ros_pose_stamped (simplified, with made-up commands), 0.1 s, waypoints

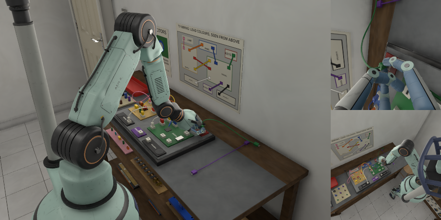R 538 156 61, 72 -4 -69, -65 32 -69, 20, tips 0 28 102, 9 -5 143, -16 4 147. Base. Camera -115 -676 758, 43 76 -49, 84 -53 -8
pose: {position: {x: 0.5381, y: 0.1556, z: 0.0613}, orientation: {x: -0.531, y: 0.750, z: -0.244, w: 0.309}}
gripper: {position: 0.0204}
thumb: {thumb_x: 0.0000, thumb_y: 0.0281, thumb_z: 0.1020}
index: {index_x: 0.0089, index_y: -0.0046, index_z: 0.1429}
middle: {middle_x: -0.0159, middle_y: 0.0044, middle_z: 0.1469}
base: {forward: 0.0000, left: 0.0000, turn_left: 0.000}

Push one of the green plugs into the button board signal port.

pose: {position: {x: 0.5403, y: 0.1523, z: 0.0561}, orientation: {x: -0.534, y: 0.747, z: -0.245, w: 0.309}}
gripper: {position: 0.0064}
thumb: {thumb_x: 0.0000, thumb_y: 0.0280, thumb_z: 0.1020}
index: {index_x: 0.0003, index_y: -0.0006, index_z: 0.1407}
middle: {middle_x: -0.0012, middle_y: 0.0036, middle_z: 0.1414}
base: {forward: -0.0001, left: -0.0001, turn_left: 0.000}
